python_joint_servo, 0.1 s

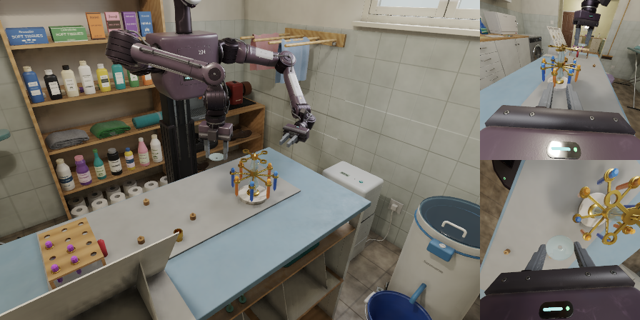R joints 112 30 -118 92 -72 18 21, 521 -156 1023, 0 0 -100, 77 63 0, 55. L joints 70 62 -114 82 21 52 -110, 536 189 976, 25 -95 -16, -97 -25 0, 25. Torso joints 791. Base. Camera 1290 -660 1521, -68 54 -49, 62 79 1
right.servo_j([1.948, 0.521, -2.062, 1.614, -1.264, 0.310, 0.374])
right.gripper.move(0.055)
left.servo_j([1.228, 1.087, -1.986, 1.439, 0.366, 0.912, -1.911])
left.gripper.move(0.025)
torso.move(0.791)
base.move(0.000, 0.000, 0.000)

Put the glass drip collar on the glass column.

right.servo_j([1.991, 0.334, -2.069, 1.444, -1.265, 0.431, 0.357])
right.gripper.move(0.045)
left.servo_j([1.232, 1.089, -1.988, 1.443, 0.364, 0.911, -1.912])
torso.move(0.790)
